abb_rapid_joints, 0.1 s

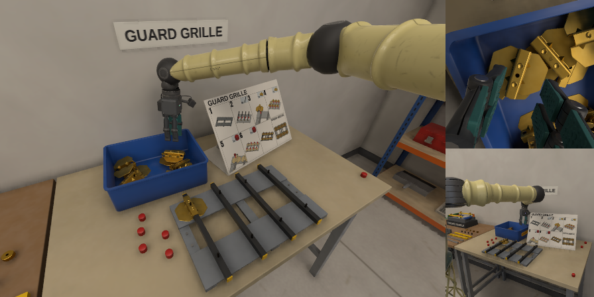R joints 81 63 87 69 97 76 -13, 805 -629 135, 1 12 -99, -31 94 11, 41. Torso joints 749. Base. Camera 374 -73 555, 30 -75 -58, -92 -38 1
MoveAbsJ [80.5,63.2,86.6,69.2,97.2,76.2,-13.4], vmax, fine, tool0;
g_MoveTo 41.4;
Set_torso [748.6];
Set_base [0.0,0.0,0.0];

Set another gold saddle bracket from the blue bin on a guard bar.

MoveAbsJ [78.7,62.8,86.6,68.6,96.8,73.8,-13.1], vmax, fine, tool0;
Set_base [0.1,0.0,0.0];
